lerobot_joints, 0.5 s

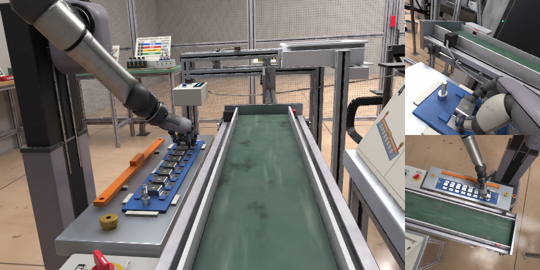R joints 121 70 11 122 -22 15 -31, 406 -187 862, 1 48 -88, 100 -1 0, 15, tips 13 20 104, 13 58 105, 5 37 55, -8 35 49. Torso joints 830. Base. Camera 619 -1103 1138, -17 95 -26, 99 16 -5
{"j1.pos": 121.1, "j2.pos": 69.8, "j3.pos": 11.1, "j4.pos": 121.8, "j5.pos": -21.8, "j6.pos": 15.3, "j7.pos": -31.4, "grip.pos": 19, "thumb_x.pos": 13.4, "thumb_y.pos": 19.5, "thumb_z.pos": 104.1, "index_x.pos": 12.9, "index_y.pos": 58.4, "index_z.pos": 105.3, "middle_x.pos": 5.4, "middle_y.pos": 36.8, "middle_z.pos": 55.1, "ring_x.pos": -8.5, "ring_y.pos": 35.3, "ring_z.pos": 49.1, "t1.pos": 829.8, "forward.pos": 0.0, "left.pos": 0.0, "turn_left.pos": 0.0}

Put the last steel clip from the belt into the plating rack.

{"j1.pos": 120.9, "j2.pos": 69.9, "j3.pos": 11.2, "j4.pos": 121.8, "j5.pos": -21.9, "j6.pos": 15.5, "j7.pos": -31.4, "grip.pos": 24, "thumb_x.pos": 13.4, "thumb_y.pos": 15.9, "thumb_z.pos": 104.3, "index_x.pos": 12.7, "index_y.pos": 61.6, "index_z.pos": 105.6, "middle_x.pos": 5.4, "middle_y.pos": 37.3, "middle_z.pos": 54.7, "ring_x.pos": -8.5, "ring_y.pos": 35.3, "ring_z.pos": 49.2, "t1.pos": 829.8, "forward.pos": -0.1, "left.pos": -0.2, "turn_left.pos": 0.0}
